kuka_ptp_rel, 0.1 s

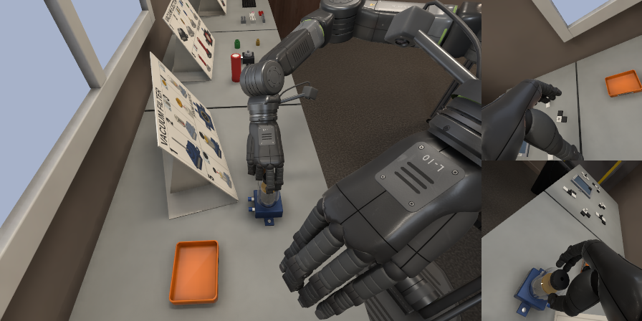R joints 87 58 -94 84 117 -57 -52, 508 -272 979, 0 0 -100, 37 93 0, 44, tips 14 17 124, 24 77 126, 6 76 125, -10 40 66, -21 39 60. L joints 82 -7 -35 69 20 -109 37, 583 -15 1200, 0 0 -100, -100 0 0, 96, tips 15 12 123, 21 -106 124, 4 -106 125, -13 -107 122, -28 -104 102. Torso joints 344. Camera 716 47 1457, -26 -62 -74, -91 42 -3

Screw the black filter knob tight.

R: PTP_REL {A1 -0.92, A2 -3.38, A3 1.56, A4 -5.68, A5 1.72, A6 -7.59, A7 -10.20}
R: GRIP(44.7)
L: PTP_REL {A1 -0.06, A2 0.01, A3 -0.01, A4 0.07, A5 -0.01, A6 -0.01, A7 0.02}
